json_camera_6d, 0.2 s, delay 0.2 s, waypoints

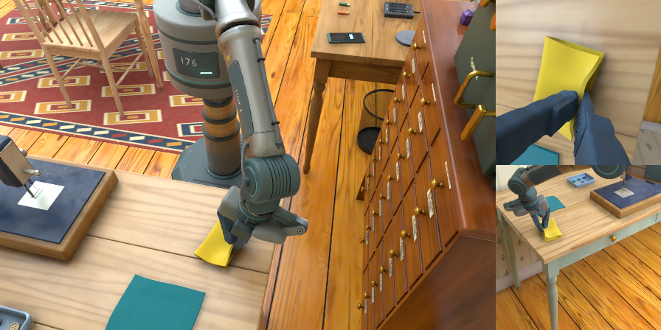R -25 166 769, -25 58 77, 86 50 -10, 2. Camera 1476, -2 -66 -76
{"arm": {"position": [-0.025, 0.166, 0.769], "rotation": [0.443, -0.640, 0.628, 0.861, 0.499, -0.098], "gripper": 0.002}}

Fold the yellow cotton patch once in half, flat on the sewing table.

{"arm": {"position": [-0.016, 0.167, 0.765], "rotation": [0.445, -0.641, 0.626, 0.862, 0.495, -0.107], "gripper": 0.025}}
